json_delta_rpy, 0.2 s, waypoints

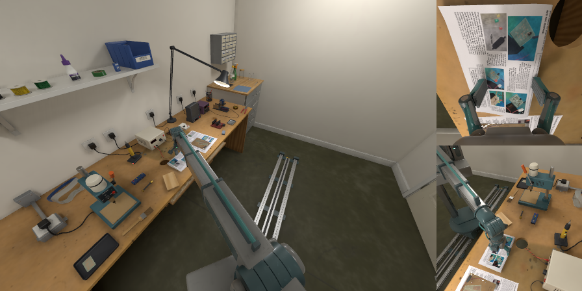R 877 155 16, 0 0 -100, 71 70 0, 85. Base. Camera 35 143 816, 72 -24 -66, -32 -95 0

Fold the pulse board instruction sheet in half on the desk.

{"arm": {"position": {"x": 1.8, "y": 3.7, "z": 20.7}, "rotation": {"roll": 0.0, "pitch": 0.0, "yaw": 10.9}, "grip": 0.76}, "base": {"forward": 0.2, "left": -0.2, "turn_left": 0.0}}
